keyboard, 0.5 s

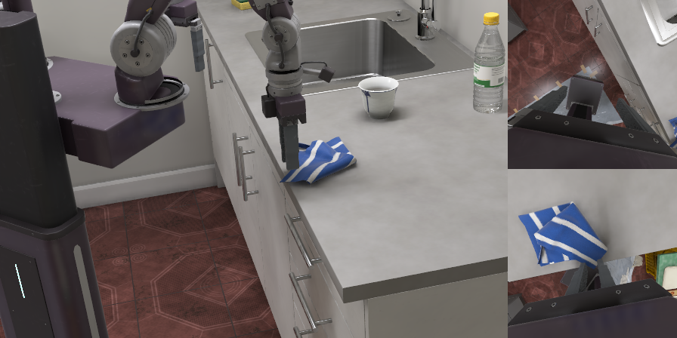R 7 743 1472, -1 100 0, 21 0 -98, 24. L -231 659 1846, 0 100 0, 83 0 -55, 110. Camera 787, -4 46 89, 100 9 0

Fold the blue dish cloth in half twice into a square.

R> a1 f9
